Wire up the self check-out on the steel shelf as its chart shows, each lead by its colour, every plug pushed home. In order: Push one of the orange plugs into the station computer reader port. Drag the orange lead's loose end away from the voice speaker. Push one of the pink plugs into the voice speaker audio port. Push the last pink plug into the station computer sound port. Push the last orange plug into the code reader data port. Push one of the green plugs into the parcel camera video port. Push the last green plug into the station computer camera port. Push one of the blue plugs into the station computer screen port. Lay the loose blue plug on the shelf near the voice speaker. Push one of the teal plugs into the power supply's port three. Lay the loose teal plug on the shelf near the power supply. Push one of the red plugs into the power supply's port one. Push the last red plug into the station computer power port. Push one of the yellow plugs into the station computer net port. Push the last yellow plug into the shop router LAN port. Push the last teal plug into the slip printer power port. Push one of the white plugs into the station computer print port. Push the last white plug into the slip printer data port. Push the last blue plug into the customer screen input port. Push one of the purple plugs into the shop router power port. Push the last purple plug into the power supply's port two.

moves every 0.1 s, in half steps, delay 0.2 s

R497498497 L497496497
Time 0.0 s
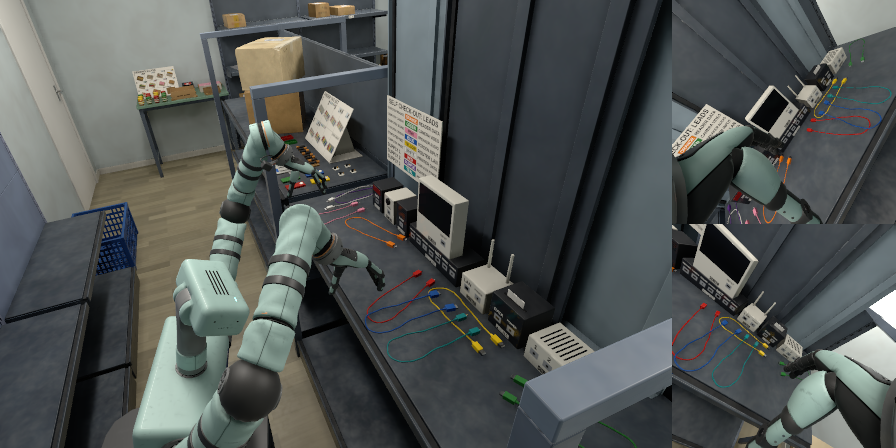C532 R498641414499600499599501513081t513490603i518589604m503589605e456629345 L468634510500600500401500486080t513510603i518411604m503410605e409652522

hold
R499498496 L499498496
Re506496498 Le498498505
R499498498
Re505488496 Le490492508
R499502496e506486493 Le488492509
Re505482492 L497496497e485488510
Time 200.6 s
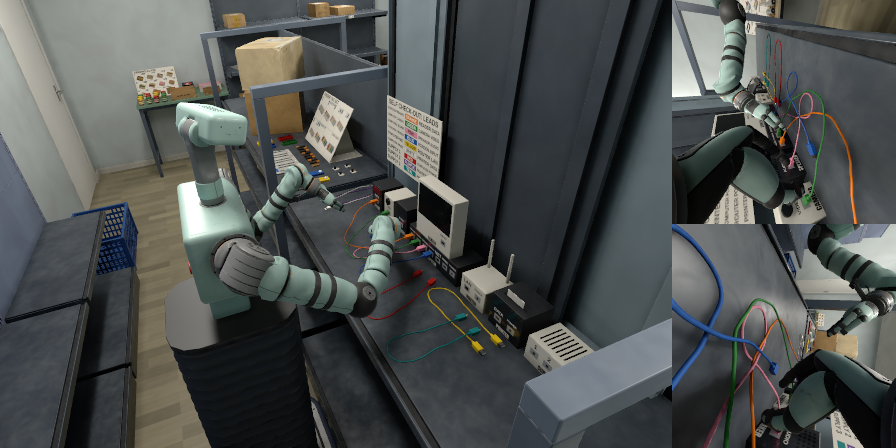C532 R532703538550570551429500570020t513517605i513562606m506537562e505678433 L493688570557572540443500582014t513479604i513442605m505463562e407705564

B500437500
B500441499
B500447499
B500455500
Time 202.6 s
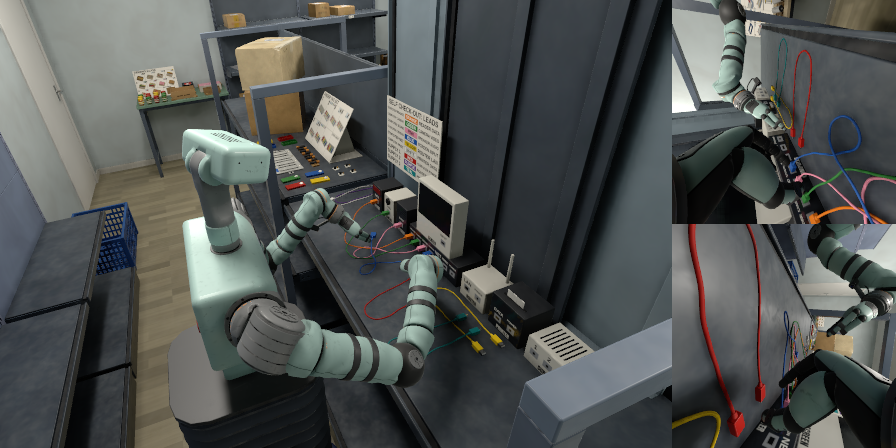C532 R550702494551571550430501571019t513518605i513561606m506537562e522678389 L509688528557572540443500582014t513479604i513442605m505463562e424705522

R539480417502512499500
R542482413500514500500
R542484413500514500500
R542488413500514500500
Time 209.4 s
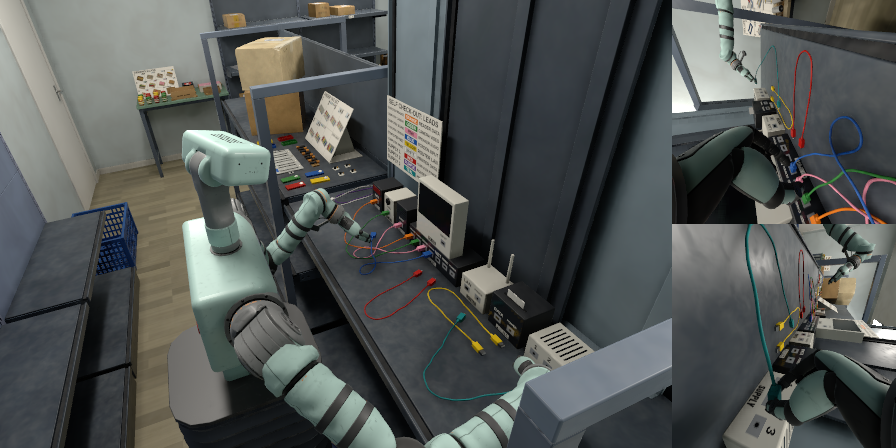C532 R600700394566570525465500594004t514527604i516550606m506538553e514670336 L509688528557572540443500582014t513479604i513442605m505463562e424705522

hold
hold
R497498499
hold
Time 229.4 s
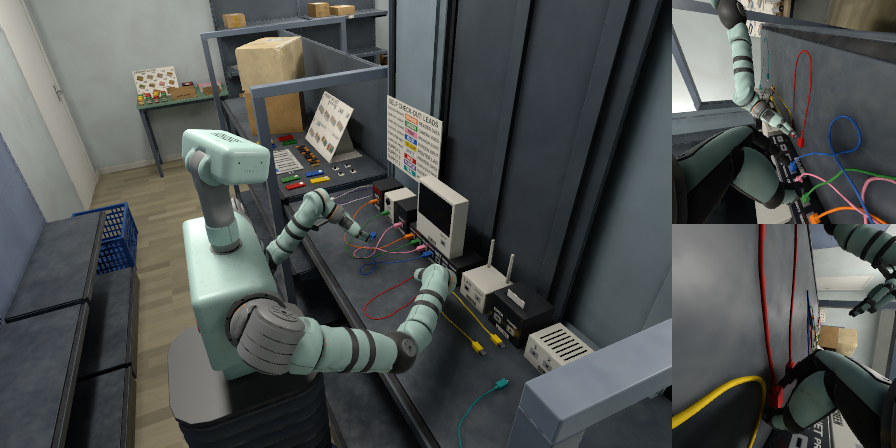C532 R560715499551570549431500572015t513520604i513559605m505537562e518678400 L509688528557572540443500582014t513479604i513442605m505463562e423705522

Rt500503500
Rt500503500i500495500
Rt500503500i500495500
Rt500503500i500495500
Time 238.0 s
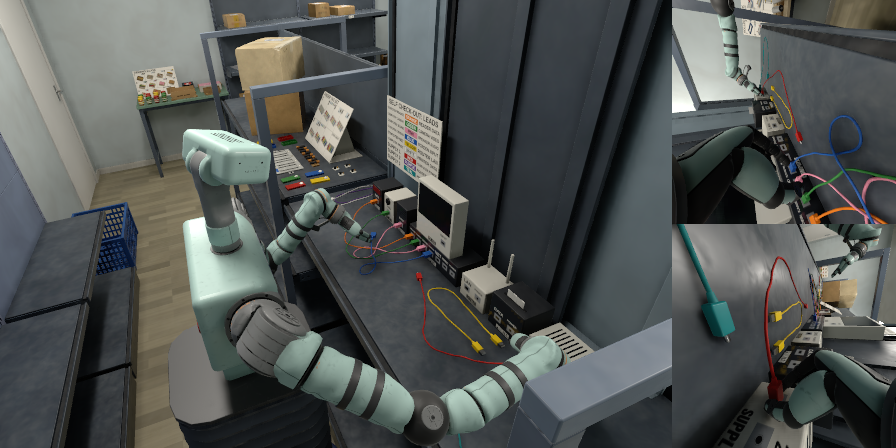C532 R604707417558577526460499591008t516525603i513554605m505538552e525670356 L510688528557572540443500582014t513479604i513442605m505463562e424705522

R495494498t499498500m500499502
R490492495t498499501m500499505
R481486494t498498501i500501500
R474478493500502500500t498499501m500500505
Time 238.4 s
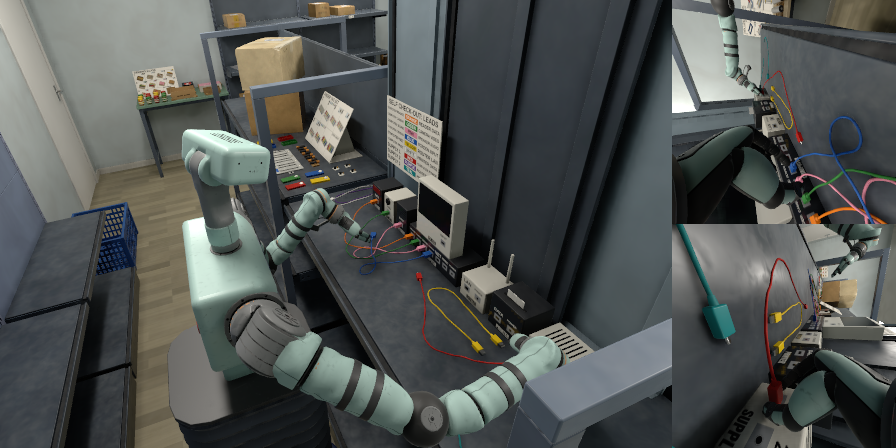C532 R604706417558577526460499591012t516523604i513557605m505538553e524670355 L509688528557572540443500582014t513479604i513442605m505463562e424705522

R468464489500504500500m500500502
R463456488500506500500t499500500m500500502
R465462492500506500500m500500502
R474472495
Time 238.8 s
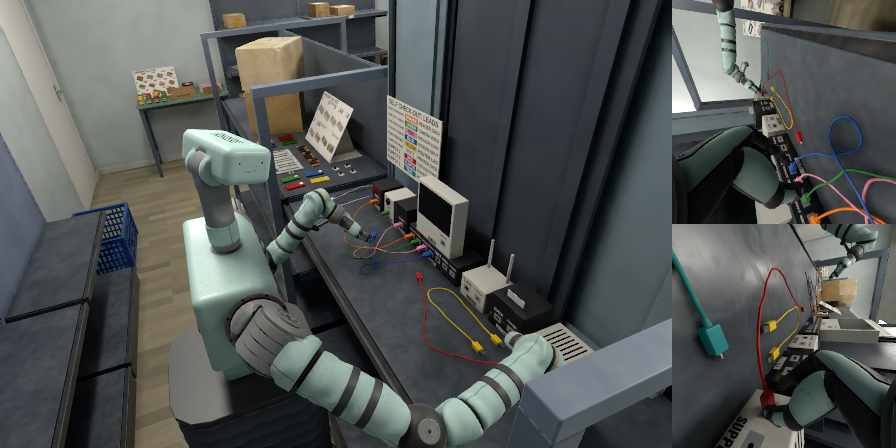C532 R598701415559577525462500592014t513521605i513558605m505537558e521669346 L509688528557572540443500582014t513479604i513442605m505463562e423705522

R486484497m500500502
R496492500m500500502
R498496501500500500500
Rm500500502
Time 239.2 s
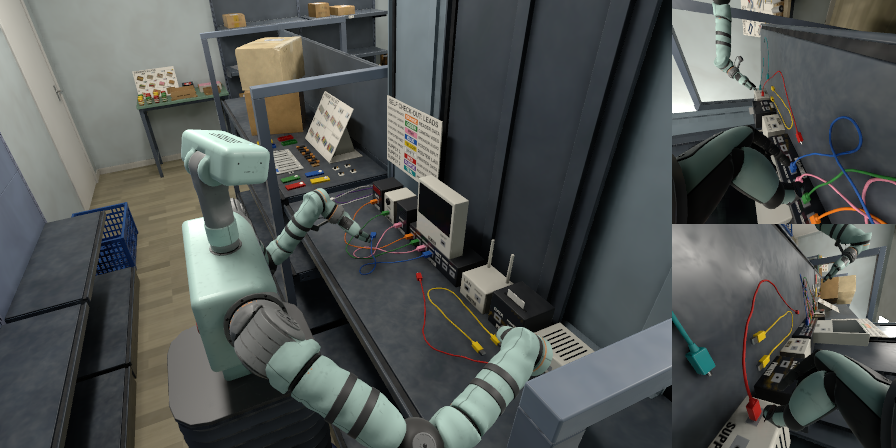C532 R594696413560577523464500593014t513521604i513558605m505537561e520667342 L509688528557572540443500582014t513479604i513442605m505463562e424705522

hold
L497496499t500502500i500498500
L504496494500496500500
L515498490500490500500
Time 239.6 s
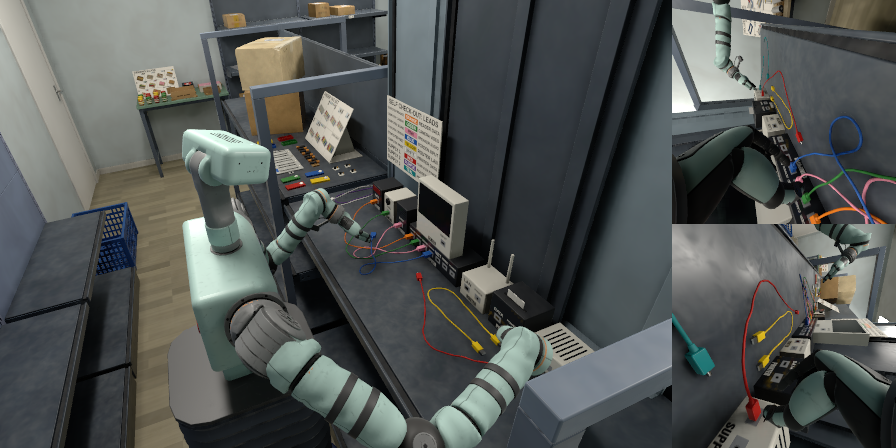C532 R594696413560577523464500593013t513521604i513558605m505537562e519667342 L509688528557572540443500582014t513480604i513441605m505463562e424705522

L528498483499480498500
L539500472499472498500
L547500467502468499500
L550500464502466499500e553502460
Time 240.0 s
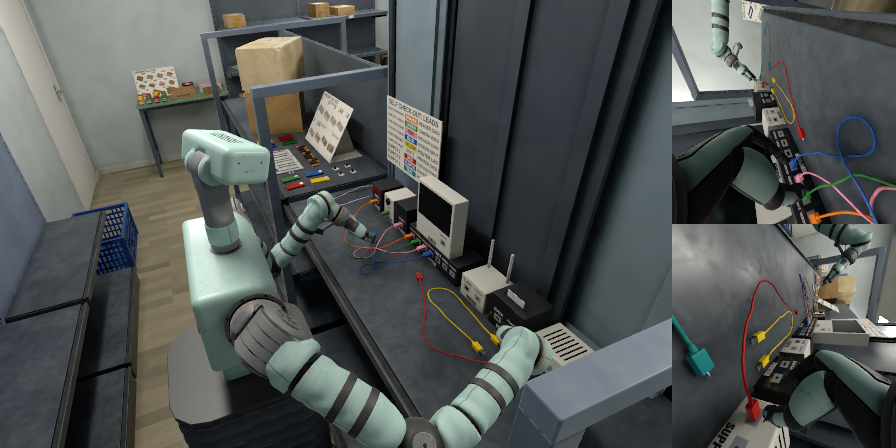C532 R594696414560577523464500593013t513521604i513558605m505537562e519667342 L515689524551572547432500573017t513481604i513440605m505463562e430707517

L552500463501466497500e549496473
L551502466501466497500e547490484
L550506468500466500500e547482495
L552510467500466500500e549476500
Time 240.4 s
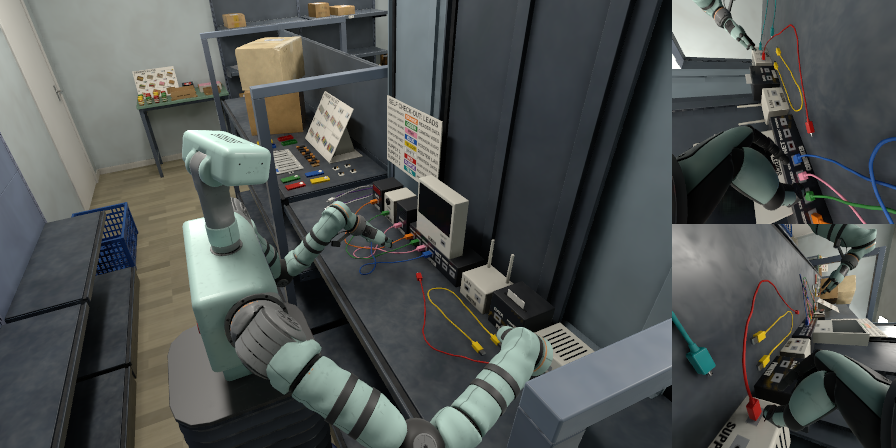C532 R594696413560577523464500593013t513521604i513558605m505537562e520667342 L527690517537572559415500553017t513481604i513440605m505463562e441706510

L552512467501466497500e552474502
L553514469501466497500e555470498
L554520467502466499500e559466492
L551522466500466500500e561464487
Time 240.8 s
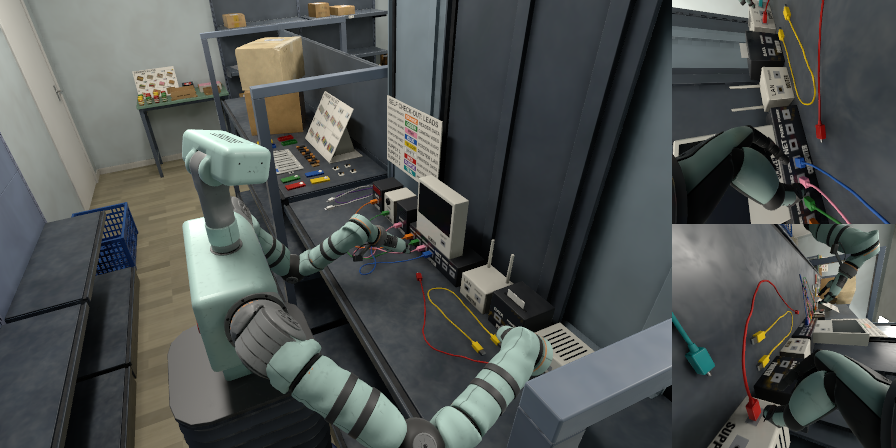C532 R594696413560577523464500593013t513521604i513558605m505537562e519667342 L539693510521571567404500529017t513481604i513440605m505463562e452701510

L546524470499468498500e558464484
L542522475501472497500e553466476
L532516482500478500500e539476472
L517512489500486500500
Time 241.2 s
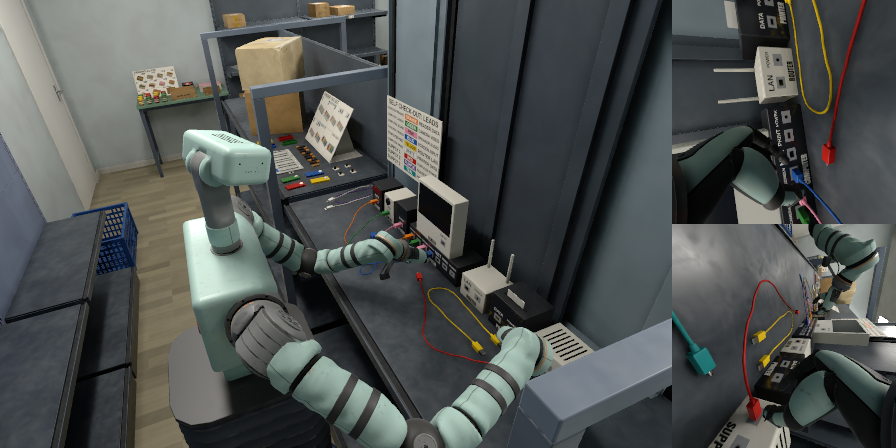C532 R594696413560577523464500593013t513521604i513558605m505537562e519667342 L550698503504570571400500505017t513481604i513440605m505463562e465693506

L505506496
hold
hold
hold
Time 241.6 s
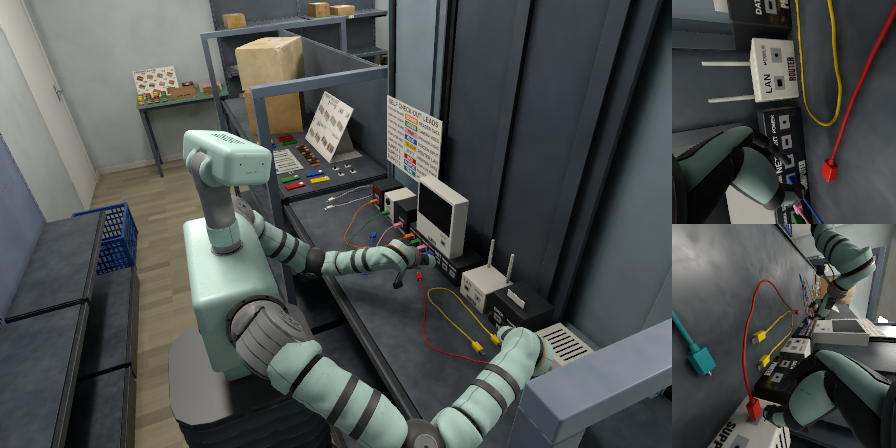C532 R594696413560577523464500593013t513521604i513558605m505537562e519667342 L552700501499570571400500499017t513481604i513440605m505463562e468692503

hold
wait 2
L497498503
hold
hold
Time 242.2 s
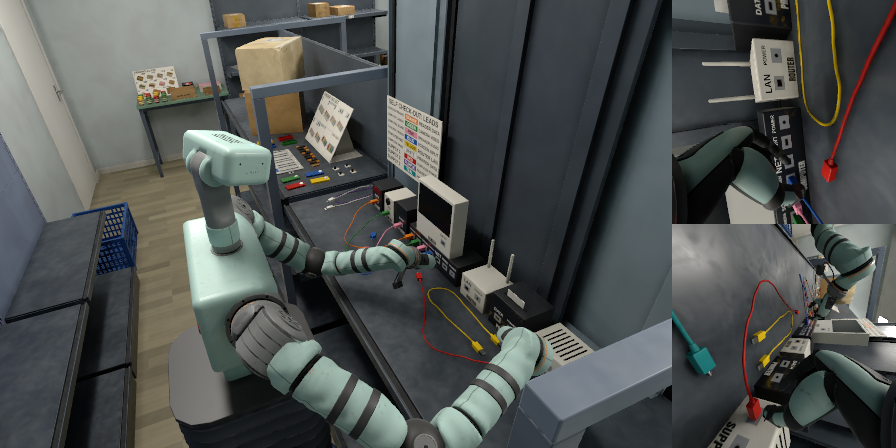C532 R594696413560577523464500593013t513521604i513558605m505537562e519667342 L552700501499570571400500499017t513481604i513440605m505463562e468692503

L496496501
hold
L497502503497498499500
L495514508496498500500
L495528515492496501500
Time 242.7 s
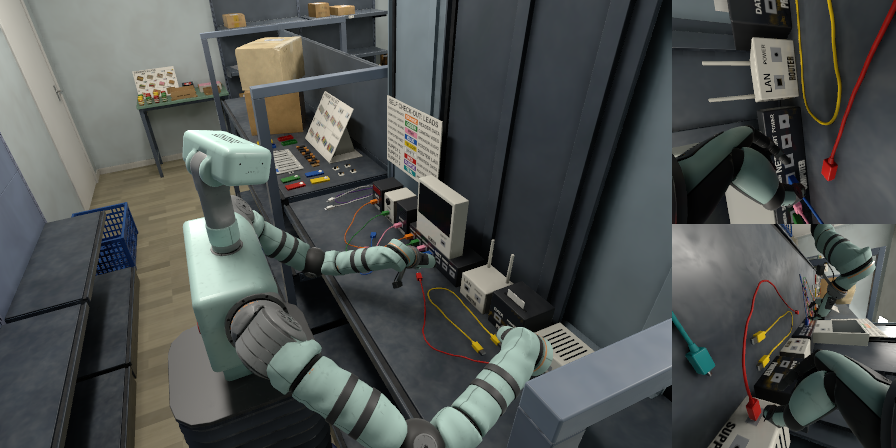C532 R594696413560577523464500593013t513521604i513558605m505537562e519667342 L552701502499571571400500498017t513481604i513440605m505463562e467692503

L494540519489496500500
L496544517489496498500
L498540511493498498500
L498530505
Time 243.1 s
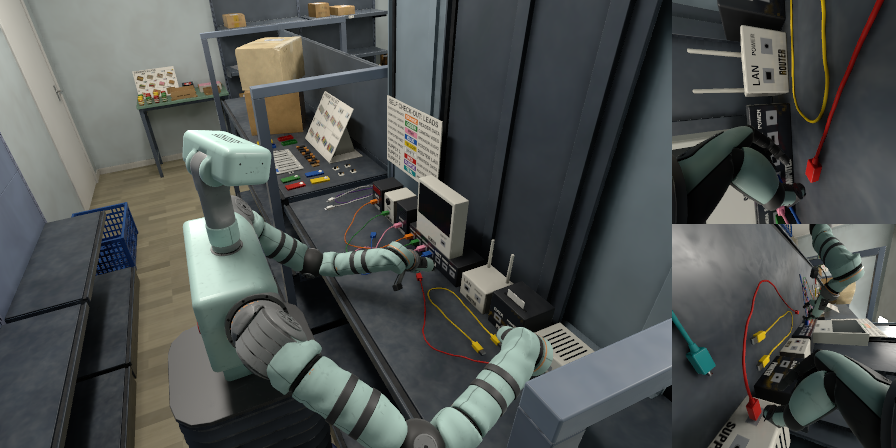C532 R594696413560577523464500593013t513521604i513558605m505537562e519667342 L552709505497576565400500495017t513481604i513440605m505463562e465694505

L496518501498500501500
L496508501
hold
hold
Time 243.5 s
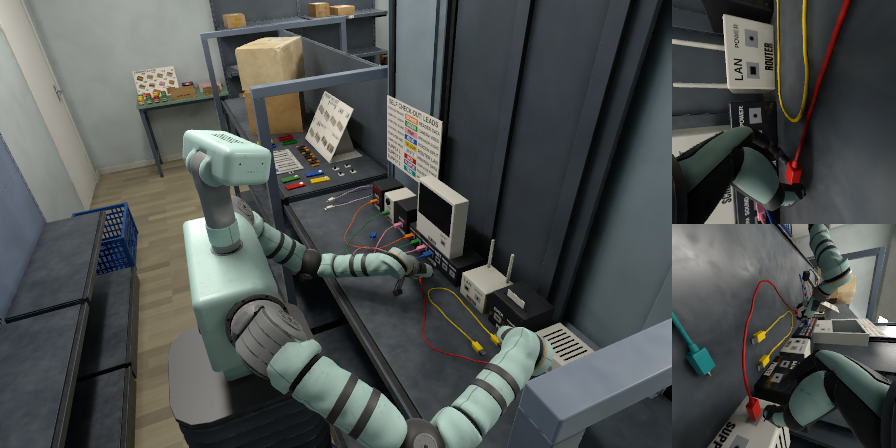C532 R594696413560577523464500593013t513521604i513558605m505537562e519667342 L552715505497577564400500495017t513481604i513440605m505463562e463695505

Lt500498500i500502500
Lt500496500i500504500
hold
Lt500496500i500504500
Li500504500
Lt500497500i500504500
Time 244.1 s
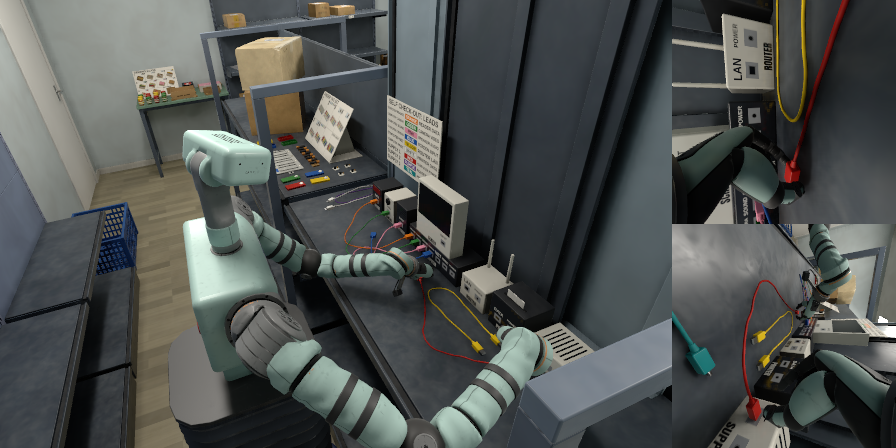C532 R594696413560577523464500593013t513521604i513558605m505537562e519667342 L552715505497577564400500495012t513478604i513442605m505463562e463695505

Lt500497500i500504500
Li500504500
Lt500497500i500504500
Lt500497500i500505500
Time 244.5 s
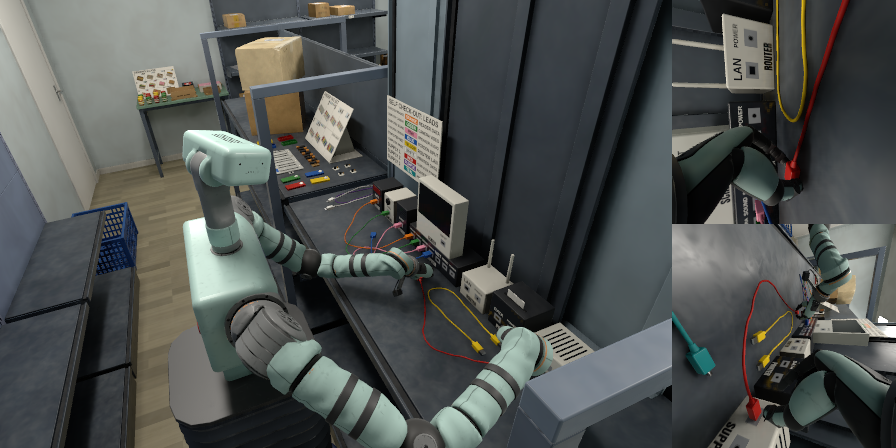C532 R594696413560577523464500593013t513521604i513558605m505537562e519667342 L552714505497577564400500495007t513475604i513446605m505463562e463695505

Lt500499500i500502500
Lt500494499i501507498m500500499
Lt501489496i502511495m500500497
Li502510496
Lt501494498i501505498m500500497
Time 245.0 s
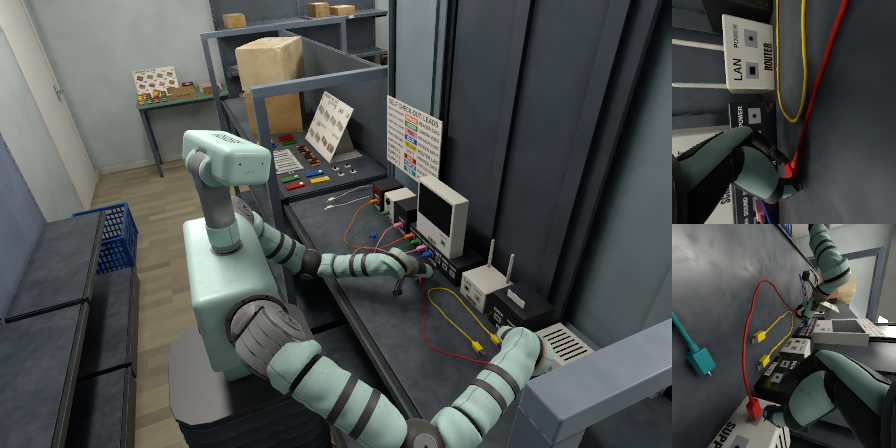C532 R594696413560577523464500593013t513521604i513558605m505537562e519667342 L552714505497577564400500495005t513474604i513449605m505463562e463695505

Lm500500497
L497490499500502500500
L497480499499504498500m500500497
L497468497499512498500e502488523
